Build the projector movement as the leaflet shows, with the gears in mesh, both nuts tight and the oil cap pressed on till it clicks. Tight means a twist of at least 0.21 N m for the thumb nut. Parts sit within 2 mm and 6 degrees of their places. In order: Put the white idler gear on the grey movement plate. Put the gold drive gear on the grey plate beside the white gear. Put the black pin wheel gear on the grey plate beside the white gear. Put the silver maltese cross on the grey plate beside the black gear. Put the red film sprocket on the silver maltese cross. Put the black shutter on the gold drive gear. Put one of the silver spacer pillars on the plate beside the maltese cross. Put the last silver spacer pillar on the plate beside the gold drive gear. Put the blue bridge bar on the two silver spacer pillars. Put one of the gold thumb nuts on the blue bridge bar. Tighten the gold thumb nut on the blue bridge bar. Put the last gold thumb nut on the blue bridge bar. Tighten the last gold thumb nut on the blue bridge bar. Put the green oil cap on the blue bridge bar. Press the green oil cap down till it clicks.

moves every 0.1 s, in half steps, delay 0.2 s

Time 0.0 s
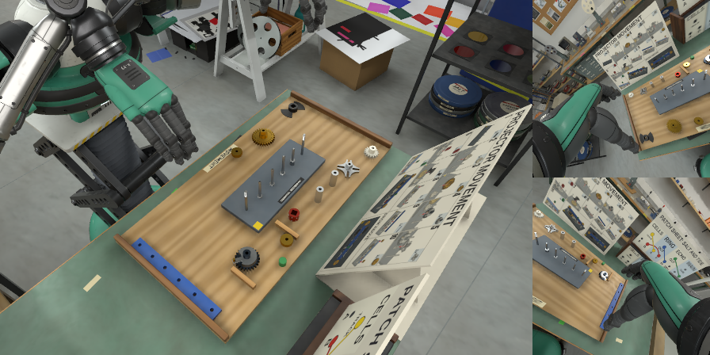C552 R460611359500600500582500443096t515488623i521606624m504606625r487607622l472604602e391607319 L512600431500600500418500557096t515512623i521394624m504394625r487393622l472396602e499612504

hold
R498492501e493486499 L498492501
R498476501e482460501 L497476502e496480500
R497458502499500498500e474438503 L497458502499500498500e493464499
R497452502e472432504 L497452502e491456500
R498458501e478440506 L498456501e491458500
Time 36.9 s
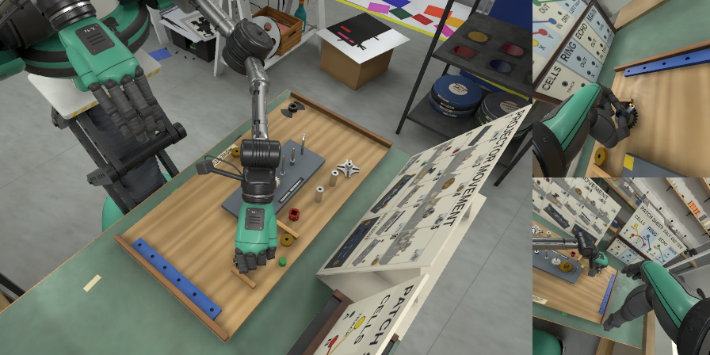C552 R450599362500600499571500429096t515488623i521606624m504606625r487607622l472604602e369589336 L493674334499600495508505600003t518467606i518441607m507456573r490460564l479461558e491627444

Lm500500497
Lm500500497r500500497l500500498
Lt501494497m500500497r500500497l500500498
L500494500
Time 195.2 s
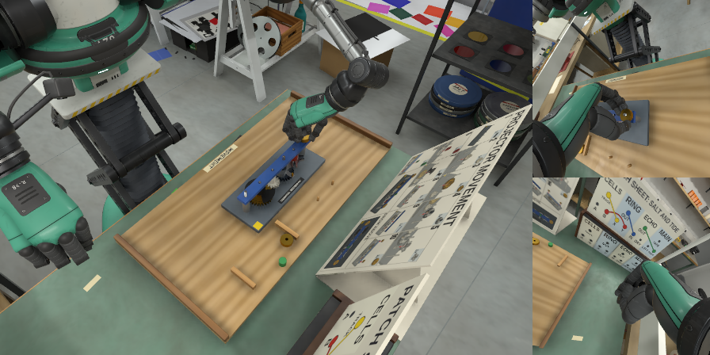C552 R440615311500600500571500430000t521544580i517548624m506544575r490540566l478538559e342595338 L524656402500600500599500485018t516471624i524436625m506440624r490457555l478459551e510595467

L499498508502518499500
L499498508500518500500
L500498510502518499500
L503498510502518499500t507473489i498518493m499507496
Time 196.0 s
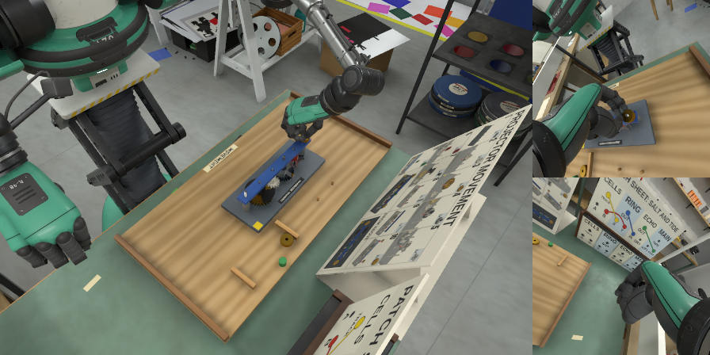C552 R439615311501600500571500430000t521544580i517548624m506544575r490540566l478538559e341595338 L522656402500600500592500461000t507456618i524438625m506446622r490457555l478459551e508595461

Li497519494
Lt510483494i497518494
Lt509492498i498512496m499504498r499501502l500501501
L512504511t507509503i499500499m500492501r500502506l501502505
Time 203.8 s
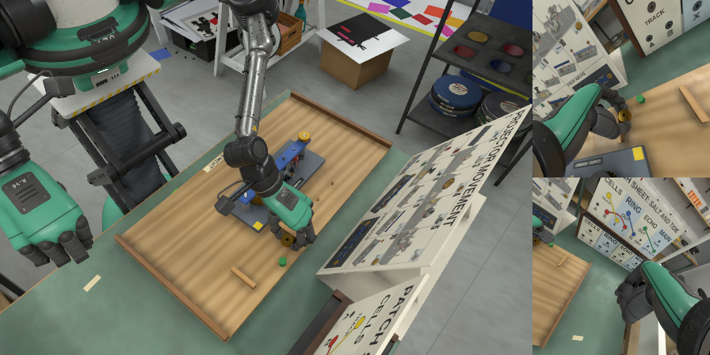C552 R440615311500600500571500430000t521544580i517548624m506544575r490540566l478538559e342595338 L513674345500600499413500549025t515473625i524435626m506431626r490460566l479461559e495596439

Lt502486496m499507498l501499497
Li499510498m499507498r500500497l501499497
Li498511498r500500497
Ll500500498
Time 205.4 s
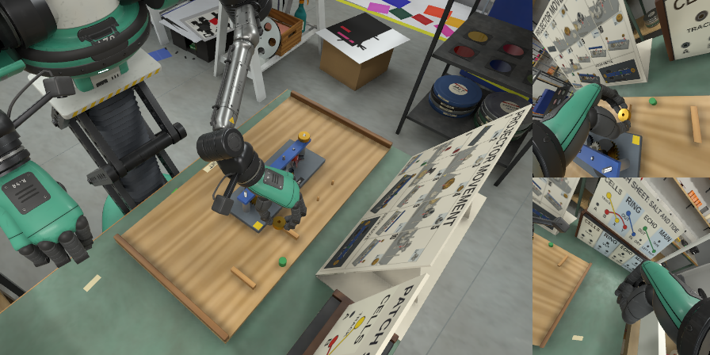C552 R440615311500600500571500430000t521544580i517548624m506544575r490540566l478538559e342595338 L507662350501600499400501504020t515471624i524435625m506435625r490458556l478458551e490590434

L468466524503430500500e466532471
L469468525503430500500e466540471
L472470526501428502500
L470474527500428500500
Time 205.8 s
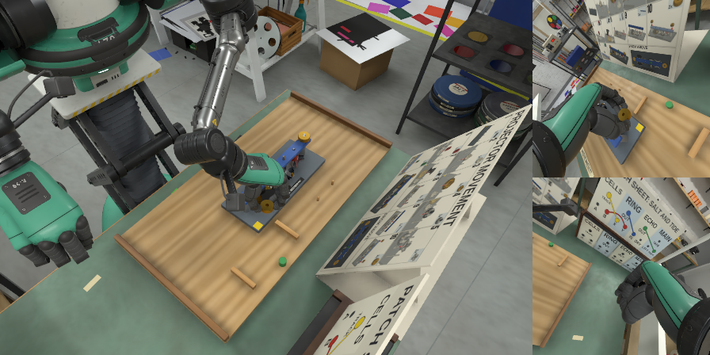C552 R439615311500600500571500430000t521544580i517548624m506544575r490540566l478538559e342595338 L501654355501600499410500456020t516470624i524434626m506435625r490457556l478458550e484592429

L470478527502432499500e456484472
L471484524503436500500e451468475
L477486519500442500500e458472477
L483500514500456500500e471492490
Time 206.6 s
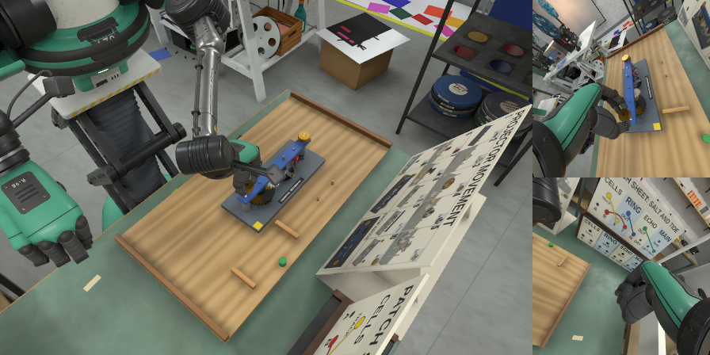C552 R439615311500600500571500430000t521544580i517548624m506544575r490540566l478538559e342595338 L491650363501600500468501405020t516470624i524434626m506435625r490457556l478458550e470592420

hold
hold
hold
L500500500
hold
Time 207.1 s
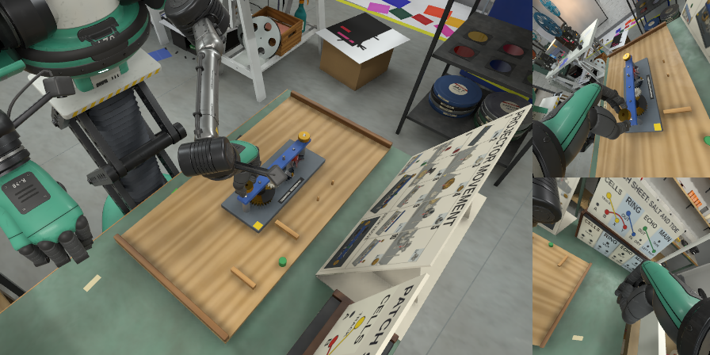C552 R440615311500600500571500430000t521544580i517548624m506544575r490540566l478538559e342595338 L491651363501600501469501405020t515471624i524435626m506435625r490457556l478458550e469592420

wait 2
L497502500
L494504499497500500500
L496506501
L498506501
L498510501
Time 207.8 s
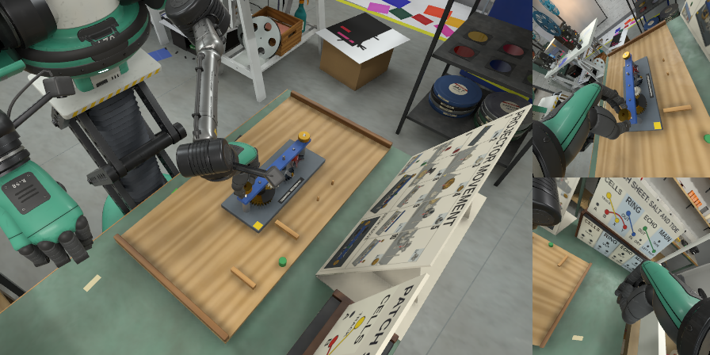C552 R439615311500600500571500430000t521544580i517548624m506544575r490540566l478538559e342595338 L491651363501600500469500405020t515471624i524435626m506435625r490457556l478458550e469593420

L498512501e502514499
Le504514499
hold
hold
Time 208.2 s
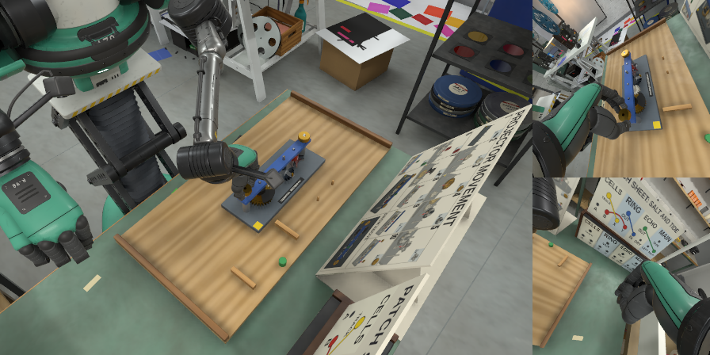C552 R440615311500600500571500430000t521544580i517548624m506544575r490540566l478538559e342595338 L491654363501600500469500405020t516471624i524435626m506435625r490457556l478458550e470594421

hold
L500502500
L501508502
L501510502
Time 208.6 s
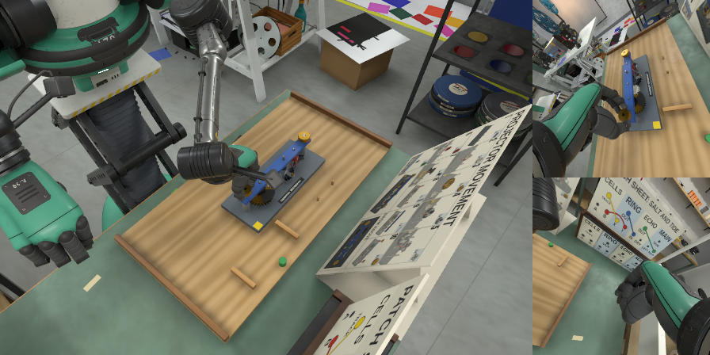C552 R440615311500600500571500430000t521544580i517548624m506544575r490540566l478538559e342595338 L491654363501600500469500405020t516471624i524435626m506435625r490457556l478458550e471594421

L501508502
hold
L501500502
Lm500501500
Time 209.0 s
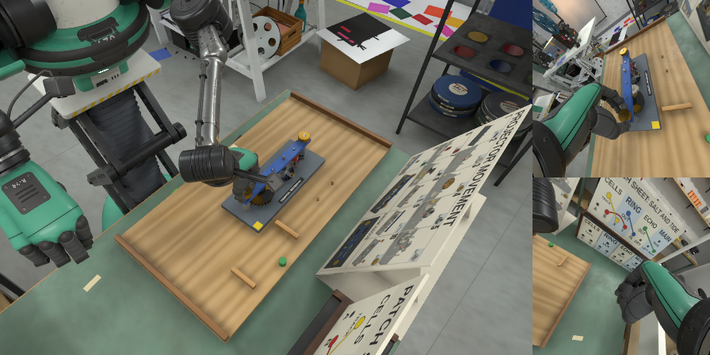C552 R440615311500600500571500430000t521544580i517548624m506544575r490540566l478538559e342595338 L491656363501600500469500405021t515471624i523435625m506435625r490457556l478458550e471595421

hold
L500500500501502502500t501487497i499508498m500502500l500500501
L500500500501516502500t502480494i498512496m500505498
L501500502500534500500t502477492i498513495m500507497e538494518
L500500503500564500500t502477492i498515495m500508497e565496535
L501500502500590500500t502475491l501500500e576496549
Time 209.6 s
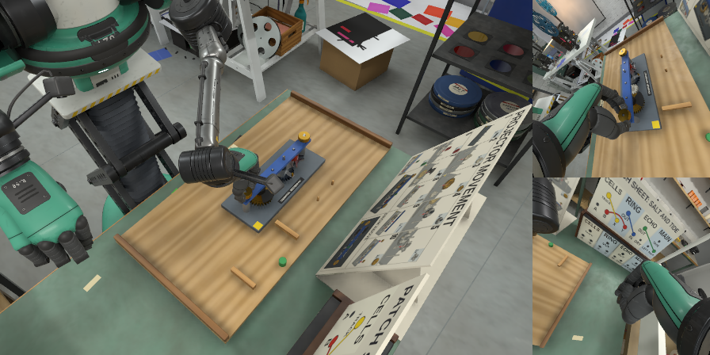C552 R439615311500600500571500430000t521544580i517548624m506544575r490540566l478538559e342595338 L491656363500600500464500407020t515471624i523435625m506436625r490457556l478458551e471595421

L500498500499604498500t503472489i498516494m500509497
L500498500499606498500t504470488i498518494m500511497
L500500500500606500500t504468487i497519493m500512496
L502500499501604502500
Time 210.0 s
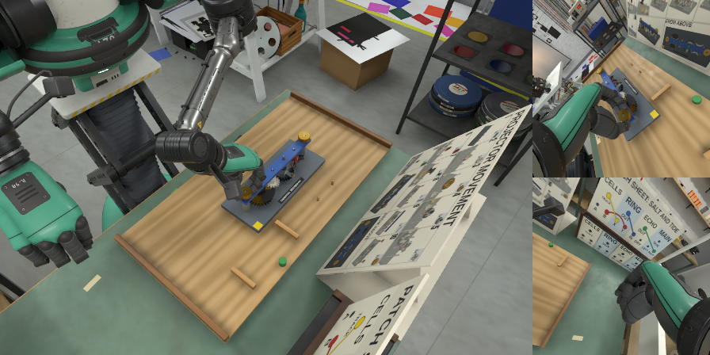C552 R439615311500600500571500430000t521544580i517548624m506544575r490540566l478538559e342595338 L491656363501600500419500442019t515470624i524436625m506436625r490457556l478458551e485593430

L502500499500604500500t505468487m499512495
L500500500498606501500
L500500500498606501500e551490585
L500500500500606500500
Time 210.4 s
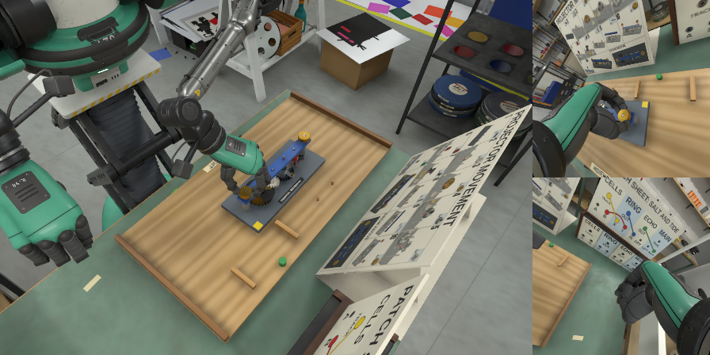C552 R439615311500600500571500430000t521544580i517548624m506544575r490540566l478538559e342595338 L491656363501600500401501514019t514470624i523436625m506436625r490457556l478458551e498588444

L500500500500606500500e535498577
L499500498500604500500
L499500498498596501500
L499500498498586501500
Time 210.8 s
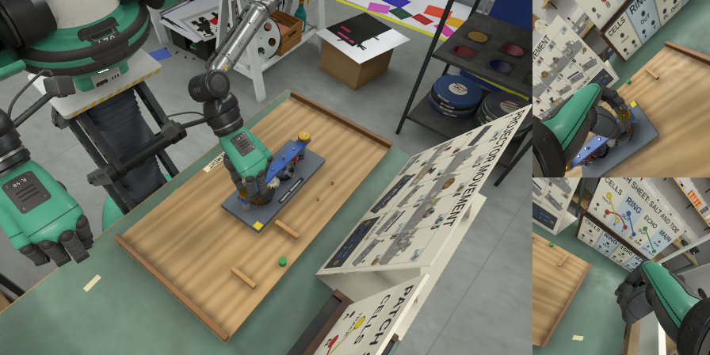C552 R440615311500600500571500430000t521544580i517548624m506544575r490540566l478538559e342595338 L491656363500600500439500580018t515470624i523436625m506437625r490457556l478458551e507587460

L499500498498582501500
L499500498500580500500
L499500498500580500500
L499498498500584500500e496568483
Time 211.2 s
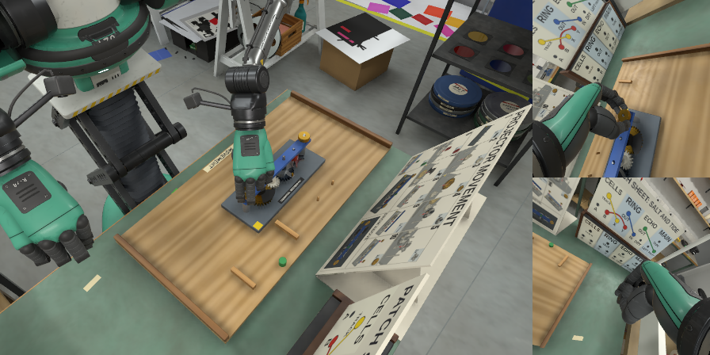C552 R440615311500600500571500430000t521544580i517548624m506544575r490540566l478538559e342595338 L491656363500600500500500600018t515470624i523436625m505437625r490457556l478458551e510590468

L497500500500590500500
L497500500500598500500
L497500500500604500500
L497500500500608500500
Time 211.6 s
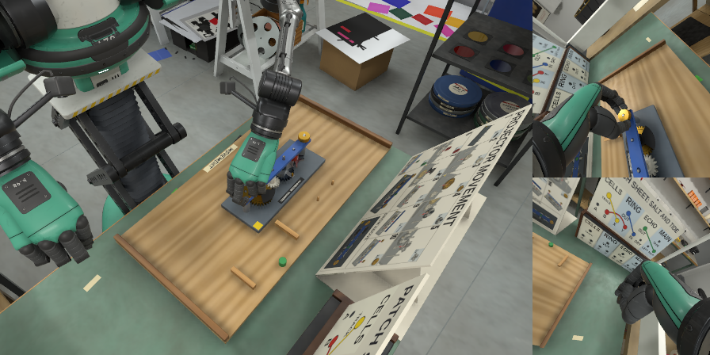C552 R440615311500600500571500430000t521544580i517548624m506544575r490540566l478538559e342595338 L491656363500600500557500582018t516470625i523436625m505437625r490457556l478458551e510601465

L497500500503608500500
L497500500503598500500t502467486i498518493m500510496e418484388
L496500501502578499500
L497500503500552497500
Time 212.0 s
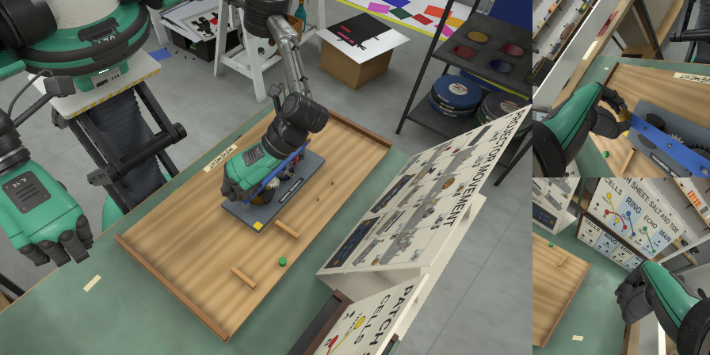C552 R440615311500600500571500430000t521544580i517548624m506544575r490540566l478538559e342595338 L491656363499600499598501521018t517470625i523436625m505438625r490457556l478458551e500605445

L497498503503524497500t501468487
L497500503503508497500
hold
hold
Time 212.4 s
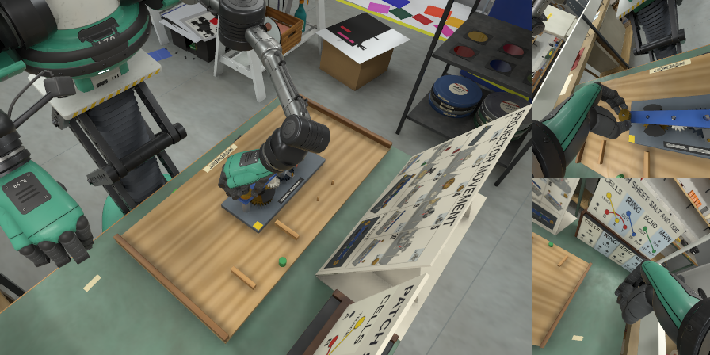C552 R440615311500600500571500430000t521544580i517548624m506544575r490540566l478538559e342595338 L491656363499600499598501482018t516470625i523436625m505437625r490457556l478458551e488603432

L497498500503494497500t500483495i499509497m500505498
L497496500502488499500t501500500i500500501m500501500
L497496503502484499500t500501500i500499500m500499500
L498498501502480499500t500501500i499498500m500498500
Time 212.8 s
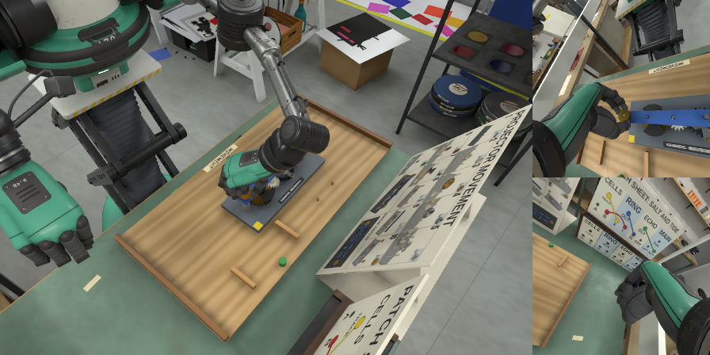C552 R440615311500600500571500430000t521544580i517548624m506544575r490540566l478538559e342595338 L491656363499600499598500483019t516471625i524436625m506437625r490457556l478458551e488603432

L498498501503466500500t500501499i500498499m500498499
L498498501501448502500i500497500m500497500e550502560
L501498504500422500500t501505499i500494500m500494500r500502503l501502502
L503498503500402500500i500495500m500494500r500501503l500501503
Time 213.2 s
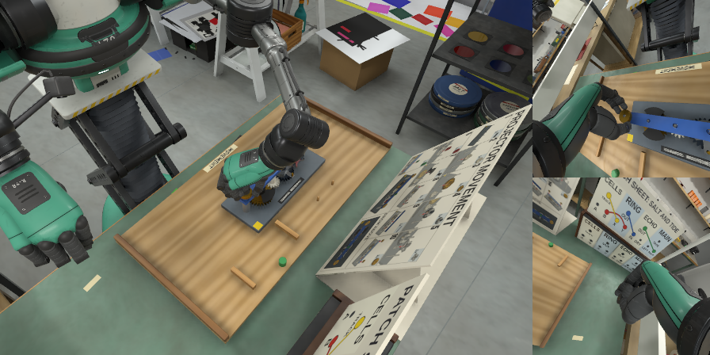C552 R439615311500600500571500430000t521544580i517548624m506544575r490540566l478538559e342595338 L491655362500600500600500499025t515475625i523434625m506435625r490457556l478458551e494604438

L501498504498390501500t500504500i500497500r500502507l501502506e559492609
L500500503498390501500t499500500m501498500r500501505l500501504
L498500501498400501500r500500504
L497500500498410501500r500500502l500500502e517458548
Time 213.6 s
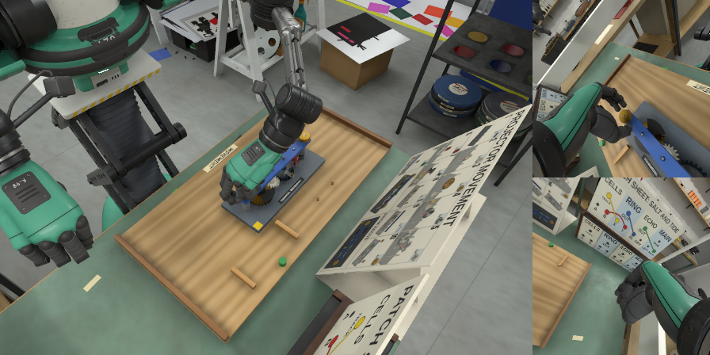C552 R440615311500600500571500430000t521544580i517548624m506544575r490540566l478538559e342595338 L491655363500600500580500560035t516479624i524429625m506429625r490458560l478460554e507603457

L499498498497414500500r500500502
L500498500500416500500
L498500501500418500500l500500501e499478498
L498500501500412500500r500501501
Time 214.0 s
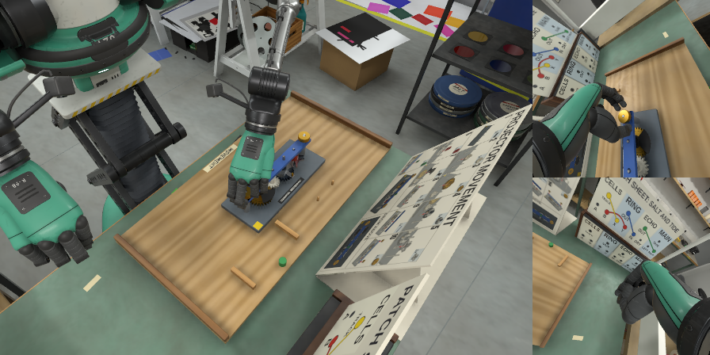C552 R440615311500600500571500430000t521544580i517548624m506544575r490540566l478538559e342595338 L491655363500600500524500597034t515478624i524429625m507429625r490459564l478460558e511595468

L500500500500404500500
L502498499500398500500l501500501
L500500497502392499500e471494428
L500500497502388499500
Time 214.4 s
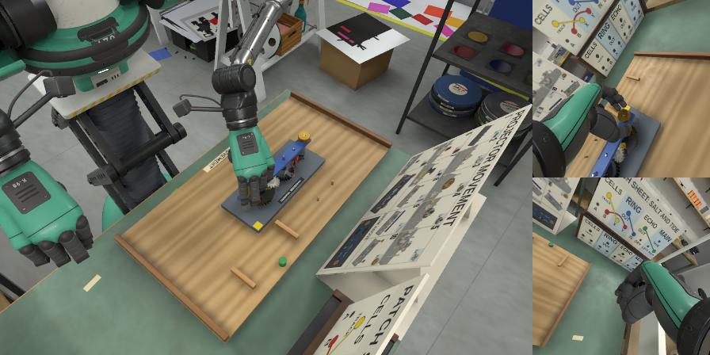C552 R440615311500600500571500430000t521544580i517548624m506544575r490540566l478538559e342595338 L491655363499600499462500592034t515478624i524429625m507429625r490460566l478461559e510592466

L502498499502388499500e454500413
L498500501502388499500
L498500501502388499500
L498500501503388500500e437526420
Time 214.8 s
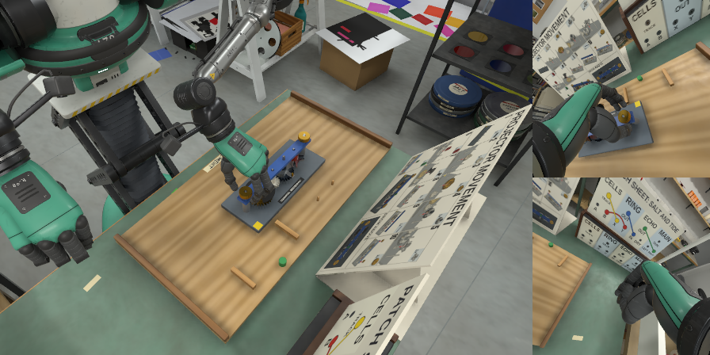C552 R439615311500600500571500430000t521544580i517548624m506544575r490540566l478538559e342595338 L491655363499600498408500538034t515478624i524429625m507429625r490460566l479461560e503592450

L500502503504388502500e431512425
L497500503504388502500
L497498503503390500500e421508436
L497502503503400500500e419498445
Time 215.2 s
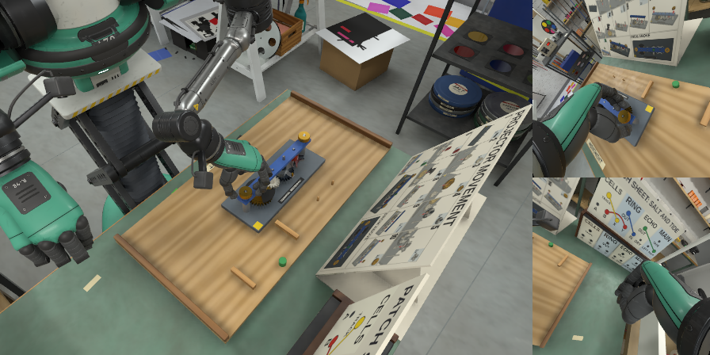C552 R440615311500600500571500430000t521544580i517548624m506544575r490540566l478538559e342595338 L491656363500600498408499460034t515478624i524429625m507429625r490460566l479461560e491596434

L500498503502416499500e422492453
L500496500500444500500e441496469
L502496499498474501500
hold
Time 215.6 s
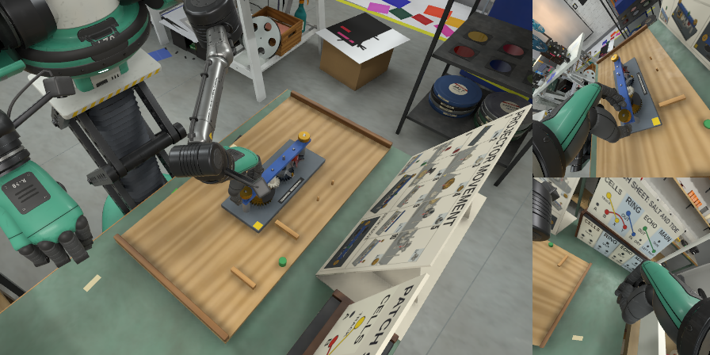C552 R439615311500600500571500430000t521544580i517548624m506544575r490540566l478538559e342595338 L491656363501600501458501409034t515478624i524429625m507429625r490460566l479461560e474596422

hold
hold
Lt500496500i500504500m500504500
hold
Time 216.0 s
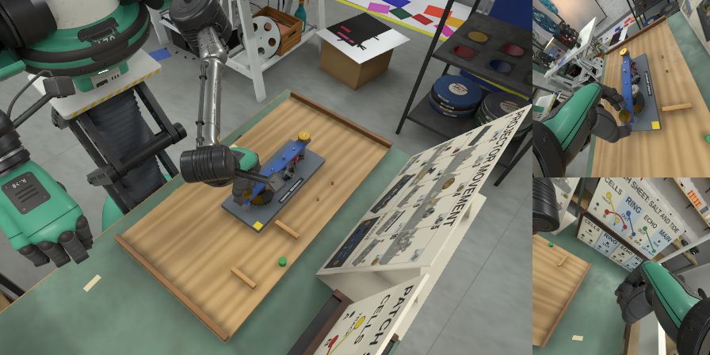C552 R440615311500600500571500430000t521544580i517548624m506544575r490540566l478538559e342595338 L491655363500600500469500405034t515478624i524429625m507429625r490460566l479461560e470596421

Lt500496500i500504500m500504500
Lt500496500i500504500m500504500
Li500504500m500504500
Lt500497500i500504500m500504500
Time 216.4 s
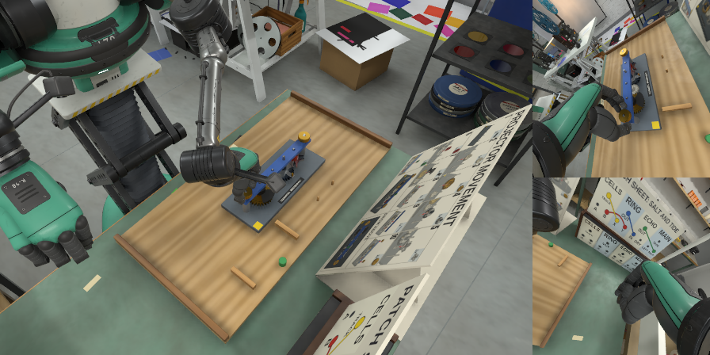C552 R439615311500600500571500430000t521544580i517548624m506544575r490540566l478538559e342595338 L491655363500600500468500405027t515475624i524433625m507432625r490460566l479461560e471596421

Lt500496499i500502499m500502499
Lt501483495i499507498m499507497r500499498l500500498
Lt503472490i498513496m499512495r500500497
Lt503470488i498515495m499514494l501500497
L498498501500508500500t503470488i498516495m500515494r500500497
L500500503500522500500r500500497l501500498
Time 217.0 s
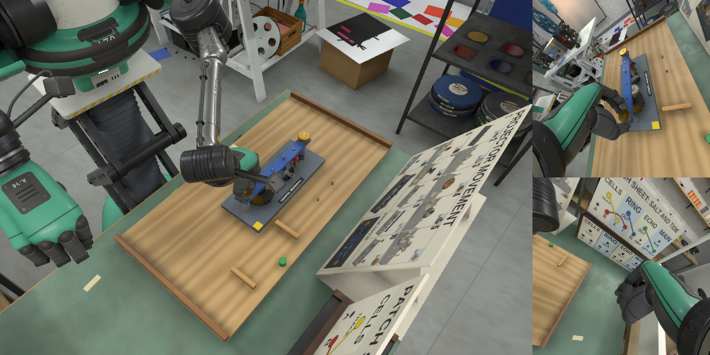C552 R440615311500600500571500430000t521544580i517548624m506544575r490540566l478538560e342595338 L491655363500600500468500405020t516471624i524436625m506436625r490460564l479460558e471596421

L501500502500548500500r500500497l500500498e547488526
L501500502500580500500r500500497l500500498e571496542
L503498500500598500500
L503498500499604498500r500499497l500499498
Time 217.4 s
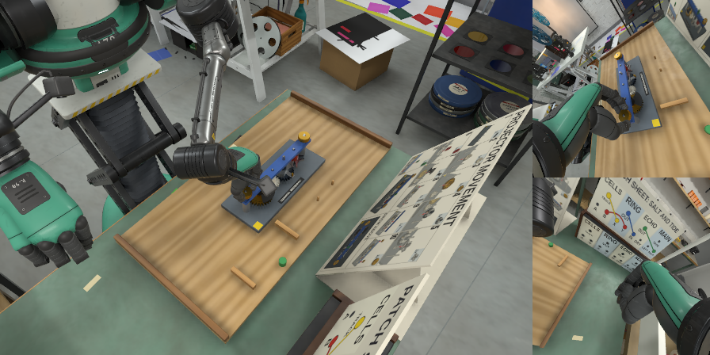C552 R439615311500600500571500430000t521544580i517548624m506544575r490540566l478538559e342595338 L491655363500600500452500412019t516471624i525437625m507436625r490460561l479460555e475594423

L501498502499606498500
L501498502500606500500
L500498500500606500500r500499498l500499498
L502498499500606500500
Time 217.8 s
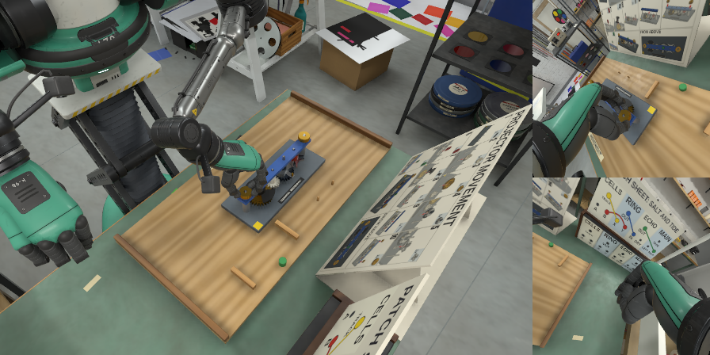C552 R439615311500600500571500430000t521544580i517548624m506544575r490540566l478538559e342595338 L491655363501600499406501467019t514471624i525437625m507436625r490459558l479460553e490590435

L502498499500606500500
L500500500500604500500t505470488r499498499
L500500500500604500500e539498579
L500500500500606503500
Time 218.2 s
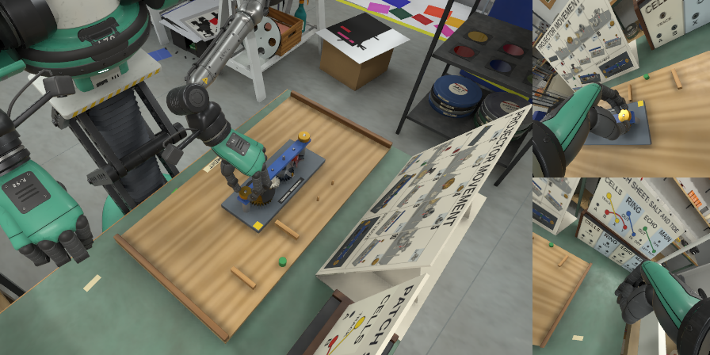C552 R440615311500600500571500430000t521544580i517548624m506544575r490540566l478538559e342595338 L491655363501600500410501543018t514471624i525437625m507436625r490459556l478459551e502587450

L500498500500600503500
L500500500498590501500e516508544
L500500500498584501500
L500500500498580501500
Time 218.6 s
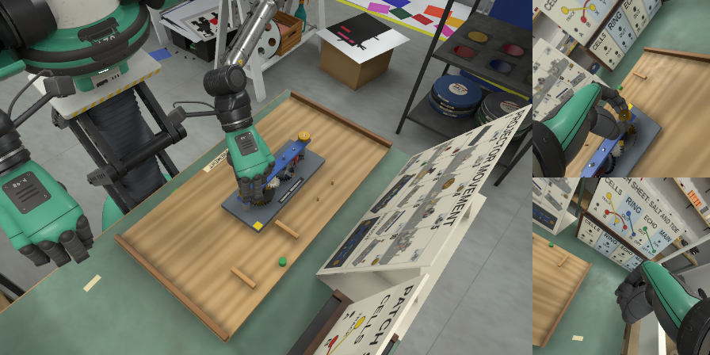C552 R440615311500600500571500430000t521544580i517548624m506544575r490540566l478538559e342595338 L491655363500600500463500593019t515470624i525437625m507436625r490457556l478458551e509588465

L499500498500580500500
L499498498500582500500e499560486
L499498498500590500500e490580469
L500500500500598500500
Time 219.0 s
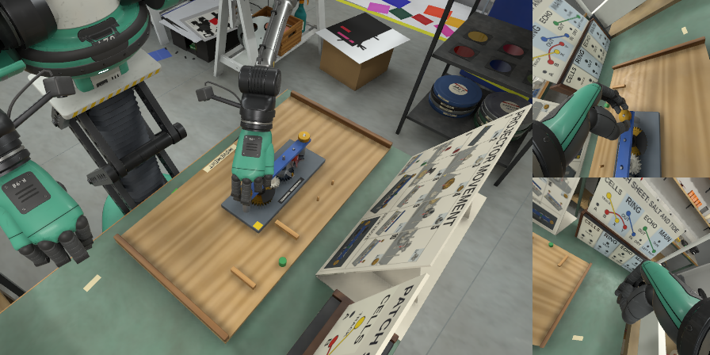C552 R440615311500600500571500430000t521544580i517548624m506544575r490540566l478538559e342595338 L491655363500600500521500598019t515471624i525437625m507436625r490457556l478458551e511592468

L498500501500604500500
L498500501500606500500
L498500501500608500500
L498500501502604499500e424484386
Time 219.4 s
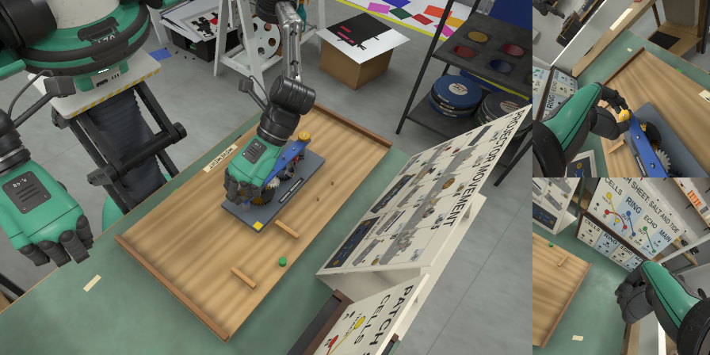C552 R440615311500600500571500430000t521544580i517548624m506544575r490540566l478538559e342595338 L491655363500600500578500562019t516471624i525437625m507437625r490457556l478458551e507605458

L498500501502586499500
L498498501502564499500
L498498501502534496500i496515494
L498498501502512496500
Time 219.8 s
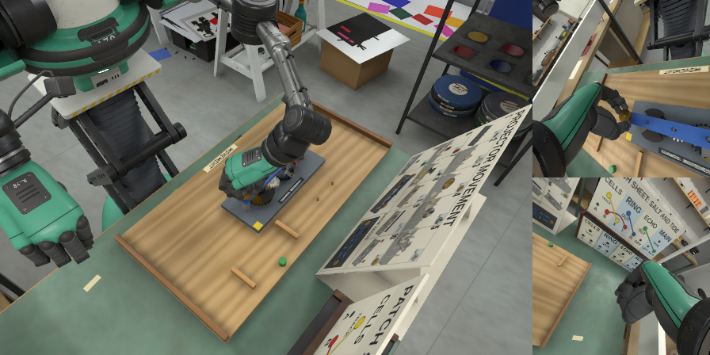C552 R440615311500600500571500430000t521544580i517548624m506544575r490540566l478538559e342595338 L491655363499600499600501496018t516471624i525437625m507437625r490457556l478458551e493604437

hold
hold
L498500501502494499500t502478492i498511496m499509496
L498500501502488499500t500493498i500503499m500503499
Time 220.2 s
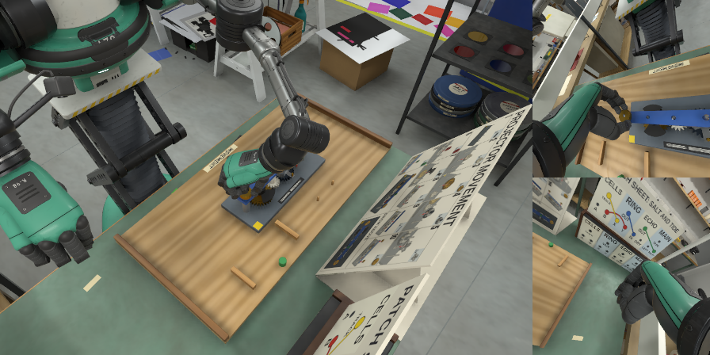C552 R440615311500600500571500430000t521544580i517548624m506544575r490540566l478538559e342595338 L491655363499600499598501481019t517471624i523437625m506437625r490457556l478458551e487603432

L498500501500484500500t500501500i500499500m500499500
L500500500500480500500t500501500i500498500m501498500
L500500500500466500500t501501500i500498500m500498500e539500541
L500500500500448500500t501501500i500497500m500497500
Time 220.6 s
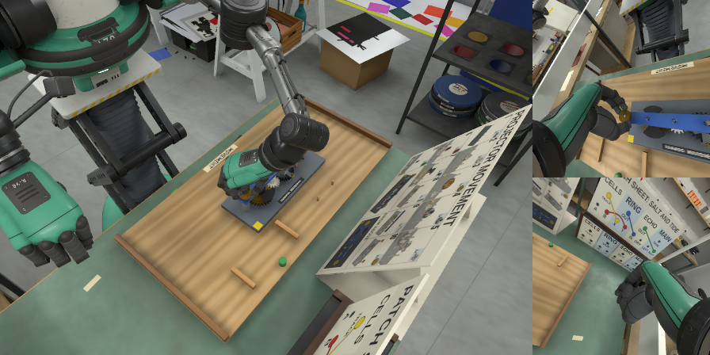C552 R440615311500600500571500430000t521544580i517548624m506544575r490540566l478538559e342595338 L491655363500600500599500488021t516473624i524436625m506437625r490457556l478458551e490603434

L501500502500422500500t500505500i500494500m500494500r500501502l500501501
L503500503498400501500r500502504l500501503e569502609
L501498504498390501500t499504500r500501503
L500496503498390501500t499501500m500498500r500501506l501502506
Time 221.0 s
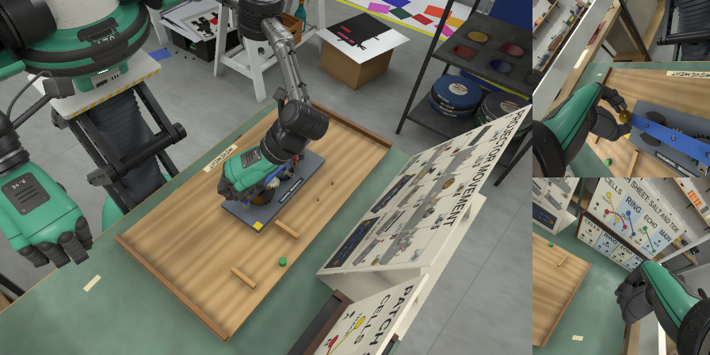C552 R439615311500600500571500430000t521544580i517548624m506544575r490540566l478538559e342595338 L491656362501600501597499525028t516476624i524432625m506433625r490457556l478459551e500604446

L497496500497400503500l501500503e529466572
L499498498496410501500t499499500r500500504l500500503
L500500500497414500500r500500502l500500502
L498500501500416500500r500500502l501501503
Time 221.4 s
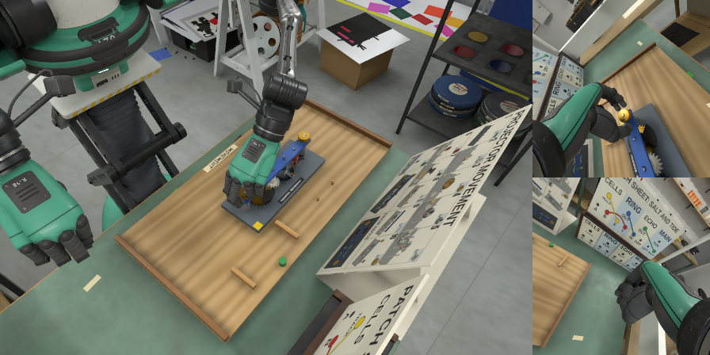C552 R440615311500600500571500430000t521544580i517548624m506544575r490540566l478538559e342595338 L491656363500600500552500585035t515479624i524429625m507429625r490459562l478461557e510600465

L500498500500418500500l501500501e499478498
L500498500500414500500l501500501
L500500500500404500500r500501501
L500498497500396500500e481490446
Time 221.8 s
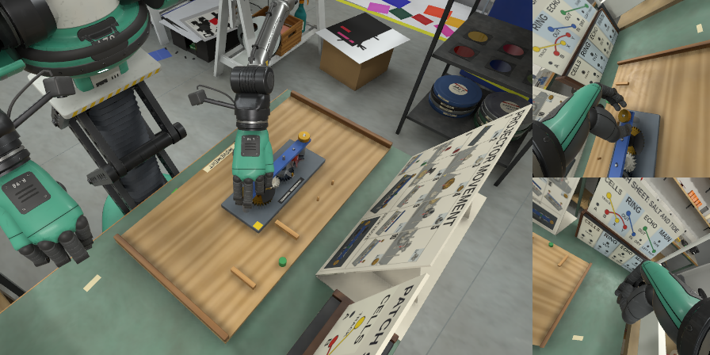C552 R439615311500600500571500430000t521544580i517548624m506544575r490540566l478538559e342595338 L491656363500600500494500600034t515478624i524429625m507428625r490459565l479461559e511592468

L500498497500392500500
L502498499502390499500
L500500500502388499500e453506409
L500500500502388499500
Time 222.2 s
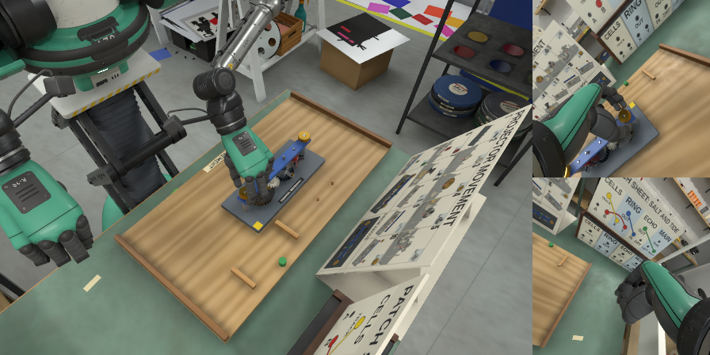C552 R440615311500600500571500430000t521544580i517548624m506544575r490540566l478538559e342595338 L491655363499600499430500571034t515478624i524429625m507428625r490460566l479461560e507591459

L498500501502388499500
L498498501503388500500e435522418
L497500503504388502500e429508424
L497500503504388502500
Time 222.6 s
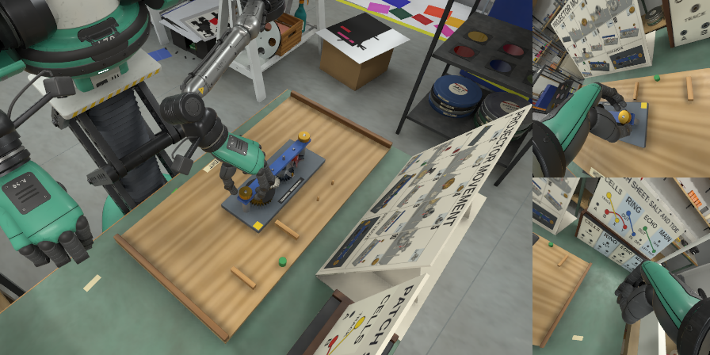C552 R440615311500600500571500430000t521544580i517548624m506544575r490540566l478538559e342595338 L492655363500600498400500499034t515478624i524429625m507428625r490460566l479461560e498594442

L498500501503390500500e421508438
L497502503503400500500e419496445
L498498501502416499500e421492454
L500496500500444500500
